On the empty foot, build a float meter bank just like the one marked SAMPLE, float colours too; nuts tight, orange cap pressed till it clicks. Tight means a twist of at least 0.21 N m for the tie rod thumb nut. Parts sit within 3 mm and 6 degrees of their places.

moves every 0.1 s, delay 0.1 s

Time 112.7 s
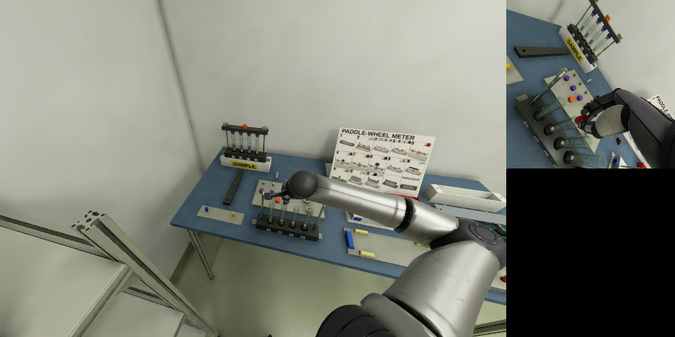C540 R528615347499600500507500600005t512530605i520549605m506547606r492535547e592571286 E476540

R499507500t501509497i498494498r500501499
R499506500
hold
R499502499
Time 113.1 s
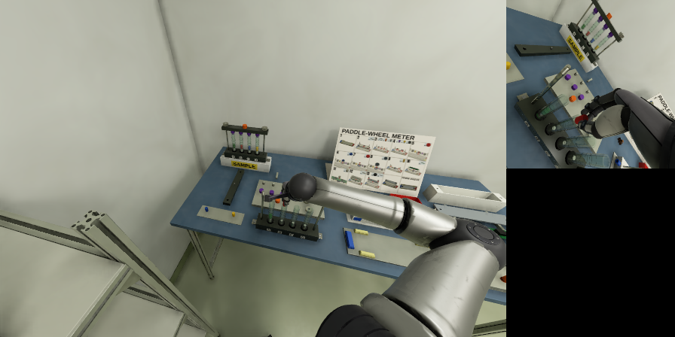C540 R528618347499600500507500600005t512530605i520549605m506547606r492536547e592571286 E476540

hold
hold
hold
Rt501507498i499496498m500497498
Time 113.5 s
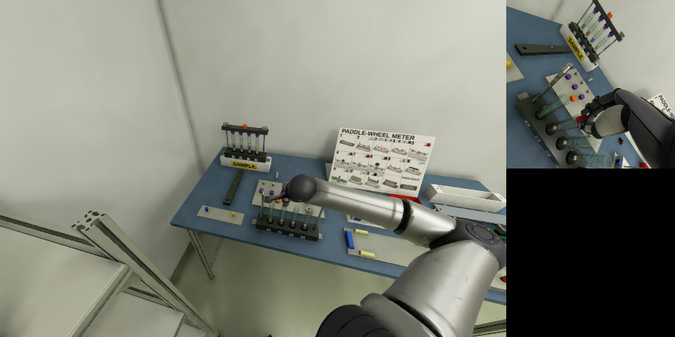C540 R528618347499600500507500600005t512530605i520549605m506547606r492536546e592571286 E476540

R499499499501501500500t500502500i500499500m500499500
Rt500499500i500501500m500501500
Rt500498500i500502500m500502500
Rt500497500i500503500m500503500
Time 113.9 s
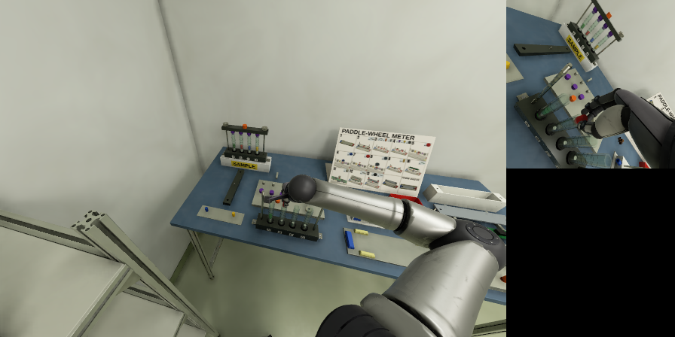C540 R528618347499600501508499600009t512528605i520551605m506548606r492536546e592572286 E476540

Rt500496500i500504500m500505500
Rt500494500i500507500m500510500r500499504
Ri500505500m500508499r500497505
Rm500504499r500498506
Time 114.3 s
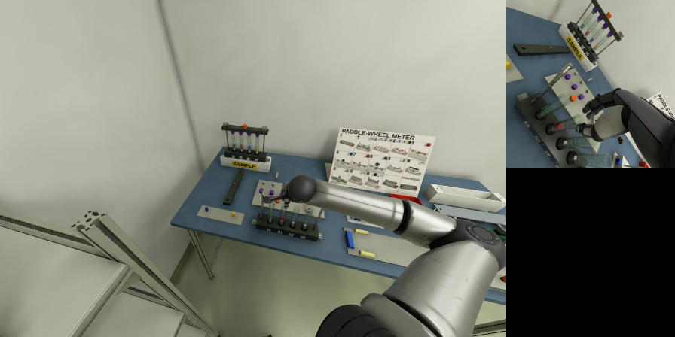C540 R528618347499600501508499600022t512522605i520557605m506557606r492535550e592572286 E476540

Rr500499505
R496494501
R491485502r500500502
R480475505t500498500i500501500m500502500
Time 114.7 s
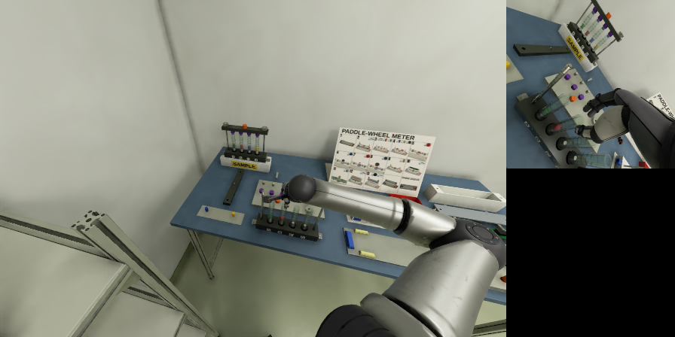C540 R527616347499600501508499600024t512521605i520558605m506558605r492534555e591570286 E476540

R466468508r500500501
R455469510i500501500e463448530
R449475511e457451530
R446485511e453460529
